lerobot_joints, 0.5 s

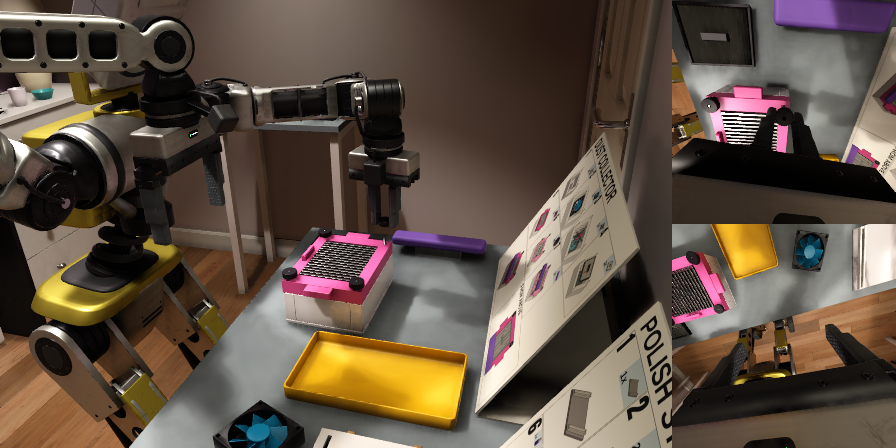R joints -12 135 45 127 -40 82 -124, 282 -192 1064, 0 0 -100, 0 -100 0, 110. L joints 87 36 -76 102 -90 102 147, 437 133 932, 0 0 -100, 99 -15 0, 23. Torso joints 333. Base. Camera 710 -734 1351, -35 83 -43, 93 36 -6
{"right_j1.pos": -12.4, "right_j2.pos": 134.8, "right_j3.pos": 44.9, "right_j4.pos": 126.6, "right_j5.pos": -40.4, "right_j6.pos": 81.9, "right_j7.pos": -123.9, "right_grip.pos": 100, "left_j1.pos": 87.2, "left_j2.pos": 36.0, "left_j3.pos": -76.3, "left_j4.pos": 101.9, "left_j5.pos": -89.9, "left_j6.pos": 102.0, "left_j7.pos": 146.7, "left_grip.pos": 21, "t1.pos": 333.0, "forward.pos": 0.0, "left.pos": 0.0, "turn_left.pos": 0.0}

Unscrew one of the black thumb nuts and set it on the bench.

{"right_j1.pos": -12.5, "right_j2.pos": 134.8, "right_j3.pos": 44.8, "right_j4.pos": 126.7, "right_j5.pos": -40.6, "right_j6.pos": 81.7, "right_j7.pos": -123.8, "right_grip.pos": 100, "left_j1.pos": 86.1, "left_j2.pos": 44.9, "left_j3.pos": -76.0, "left_j4.pos": 100.6, "left_j5.pos": -90.5, "left_j6.pos": 101.7, "left_j7.pos": 144.9, "left_grip.pos": 18, "t1.pos": 333.8, "forward.pos": -0.1, "left.pos": 0.0, "turn_left.pos": 0.0}
